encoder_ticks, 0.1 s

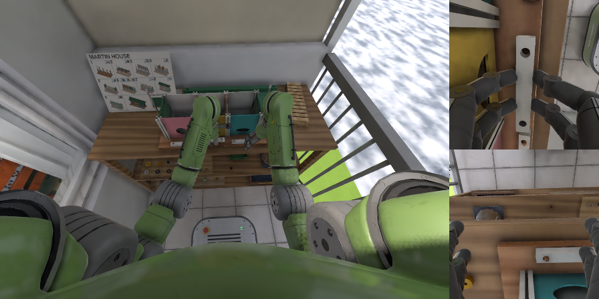R joints 0 -24 84 56 114 155 24, 467 -199 73, 0 0 -100, 0 100 0, 126, tips 19 -74 147, 18 74 146, -18 74 146, -18 -74 147. L joints -22 -7 63 62 124 139 148, 518 35 62, 17 -1 -99, -99 0 -17, 13, tips 19 15 146, 18 -14 146, -18 -15 146, -18 14 146. Torso joints 626. Base. Camera 100 -4 676, 50 -3 -86, -5 -100 0
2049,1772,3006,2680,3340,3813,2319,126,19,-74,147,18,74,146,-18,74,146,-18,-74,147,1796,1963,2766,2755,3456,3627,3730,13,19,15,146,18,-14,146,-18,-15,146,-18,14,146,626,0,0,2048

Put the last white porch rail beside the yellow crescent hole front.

2049,1772,3006,2681,3340,3813,2319,126,19,-74,147,18,74,147,-18,73,147,-18,-74,146,1797,1963,2750,2764,3466,3613,3740,0,19,5,142,18,-2,141,-18,-2,140,-18,0,140,626,0,0,2048
